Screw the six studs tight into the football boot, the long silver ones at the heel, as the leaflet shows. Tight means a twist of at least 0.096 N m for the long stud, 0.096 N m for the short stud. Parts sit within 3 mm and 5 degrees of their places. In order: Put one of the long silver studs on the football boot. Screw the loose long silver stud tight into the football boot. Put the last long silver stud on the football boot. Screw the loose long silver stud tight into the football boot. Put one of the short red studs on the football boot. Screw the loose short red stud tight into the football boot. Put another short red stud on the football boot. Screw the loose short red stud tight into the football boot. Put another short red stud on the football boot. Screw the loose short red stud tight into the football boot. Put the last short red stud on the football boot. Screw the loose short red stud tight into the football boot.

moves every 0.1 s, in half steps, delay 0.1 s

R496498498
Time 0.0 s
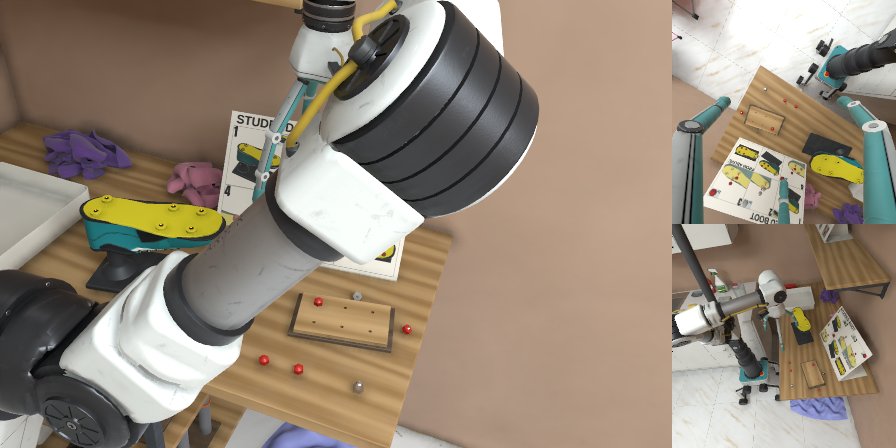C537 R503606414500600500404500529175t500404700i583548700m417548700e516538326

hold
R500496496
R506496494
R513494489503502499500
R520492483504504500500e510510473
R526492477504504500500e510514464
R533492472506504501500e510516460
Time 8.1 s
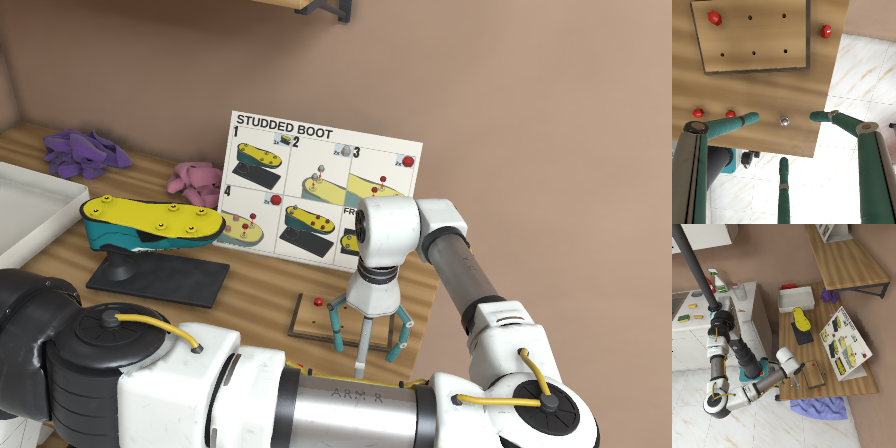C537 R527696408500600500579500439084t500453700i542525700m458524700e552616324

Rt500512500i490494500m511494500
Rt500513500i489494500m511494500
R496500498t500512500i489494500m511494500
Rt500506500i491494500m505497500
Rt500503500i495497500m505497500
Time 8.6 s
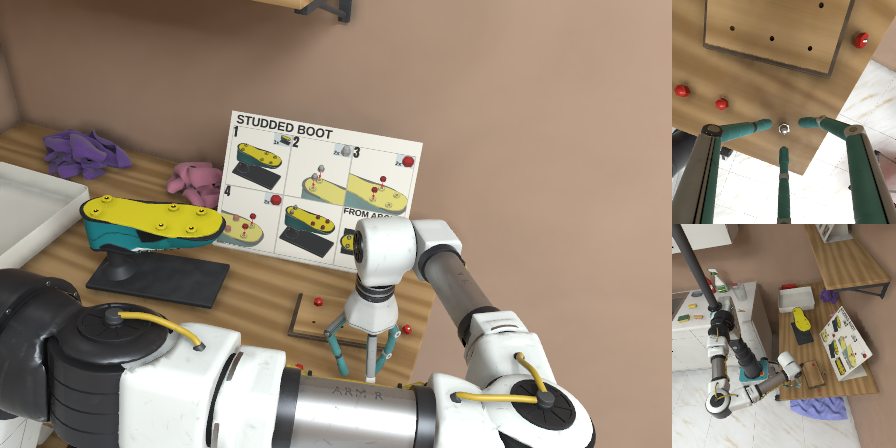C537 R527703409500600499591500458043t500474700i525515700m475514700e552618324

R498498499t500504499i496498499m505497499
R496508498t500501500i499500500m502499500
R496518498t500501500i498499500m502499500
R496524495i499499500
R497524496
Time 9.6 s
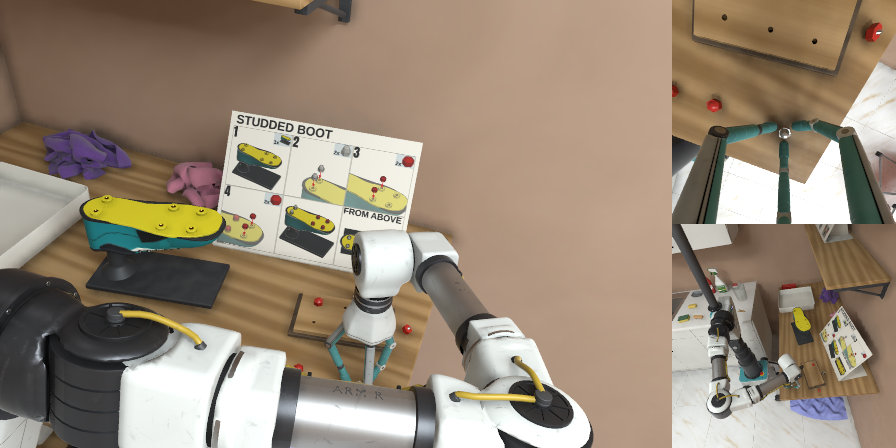C537 R527709408500600499591500458025t500482700i517510699m484509700e552619325

Rt500504500i496498500m504498500
Rt500501500i500499500m501500500
Rt500506498i492495497m508495497
Rt500512495i485491493m516491493
Rt500516494i479488491m521488491
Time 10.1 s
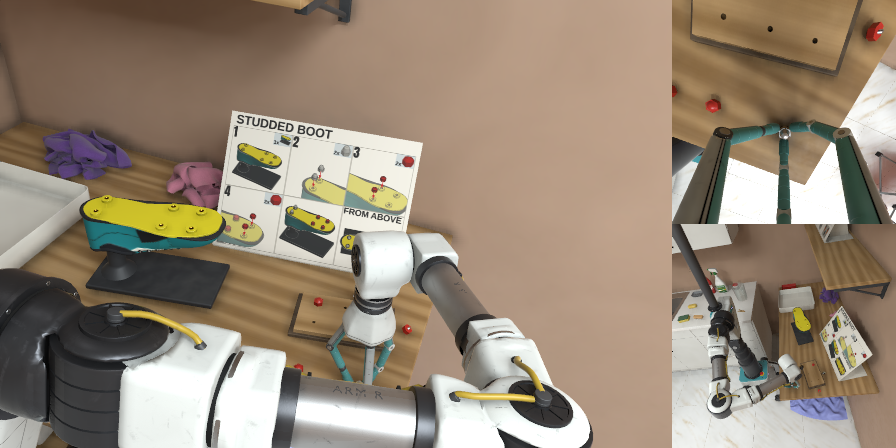C537 R527709408500600500591500458016t500487699i513508699m488507699e552619325

Rt500515494m520489491
hold
R496494498
R498488499
R498482499
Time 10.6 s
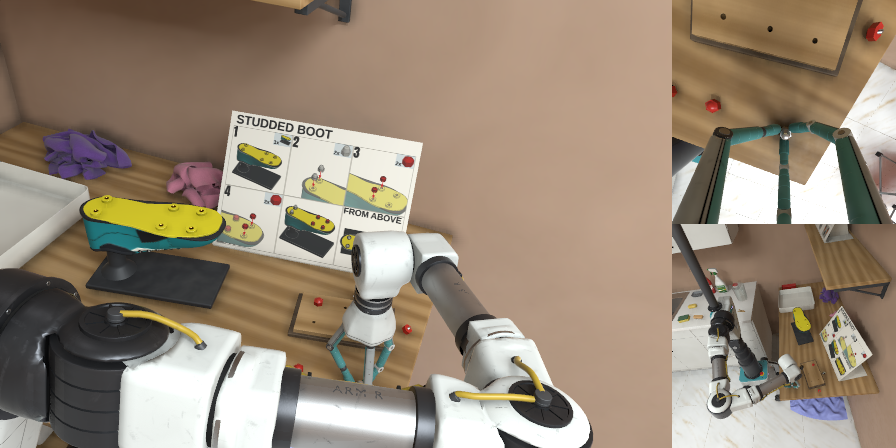C537 R527709408500600500591500458014t500488698i513508699m489507699e552619325

R499476497
R497472496
R497470496
R496476498
R496484498
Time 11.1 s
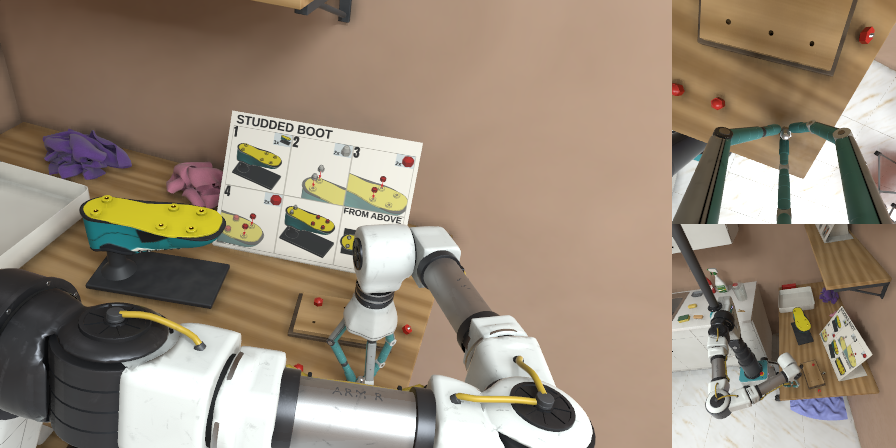C537 R527704408500600500591500458014t500488698i513508699m489507699e552618324

hold
hold
hold
R495474502500490500500
R487452507500480500500
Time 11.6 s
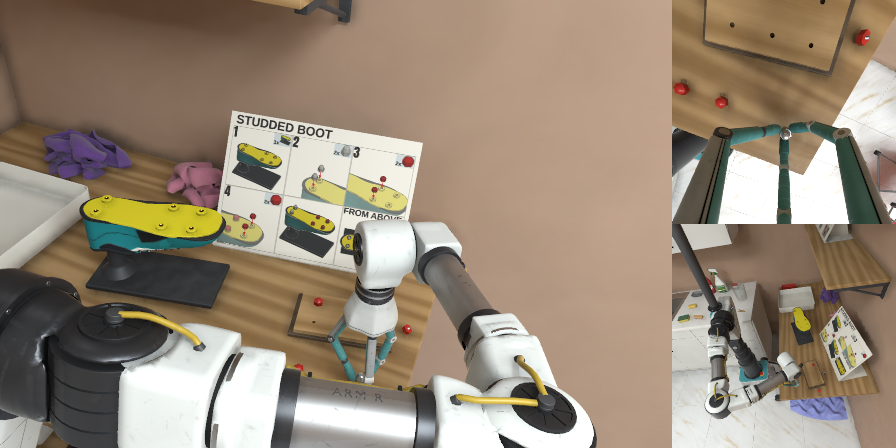C537 R527703408500600499591500458014t500488698i513508699m489507699e552618324

R472430515501468498500e503486515
R456422524500460500500
R436414536500452500500
R421412546500446500500
R404412558500442500500t500513495i479489491
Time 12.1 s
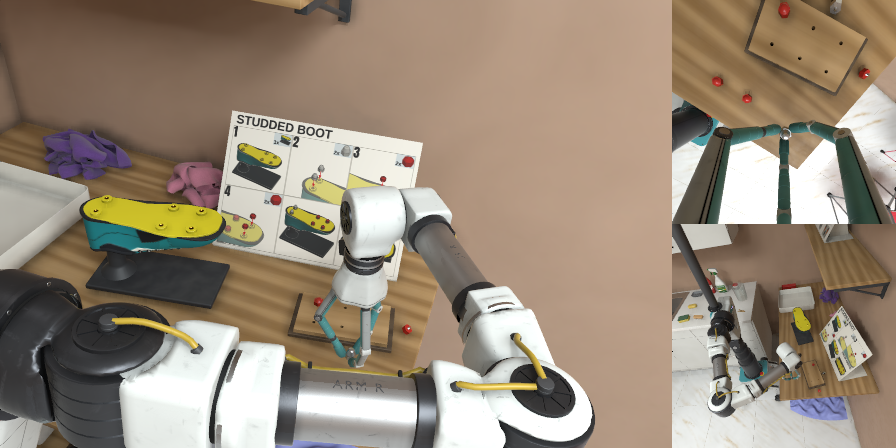C537 R519688413500600500599500484014t500488698i513508699m489507699e553615331

R391416564500438500500
R376422572500434500500
R367428576500430500500e476478648
R359432582500426500500
R352434587500424500500
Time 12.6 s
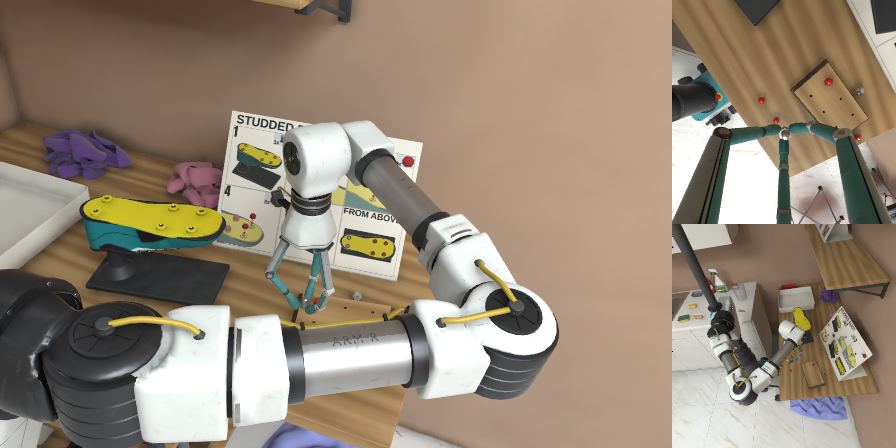C537 R498675426500600500597500524014t500488698i512508699m488507699e551614352

R346438590500422500500
R338442593500420500500
R338444593500420500500e404470660
R339448591500420500500e394468648
R339454589502420501500
